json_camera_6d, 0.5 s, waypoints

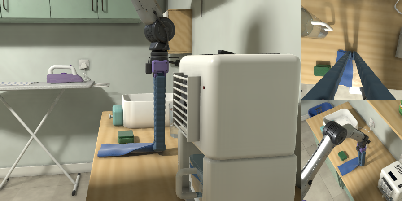R 32 160 1023, 0 99 16, 9 16 -98, 3. Camera 357, -1 -99 -16
{"arm": {"position": [0.032, 0.160, 1.023], "rotation": [0.996, -0.017, 0.086, 0.087, 0.159, -0.983], "gripper": 0.003}}

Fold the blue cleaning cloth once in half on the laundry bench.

{"arm": {"position": [0.032, 0.148, 1.019], "rotation": [0.996, -0.017, 0.086, 0.087, 0.160, -0.983], "gripper": 0.000}}
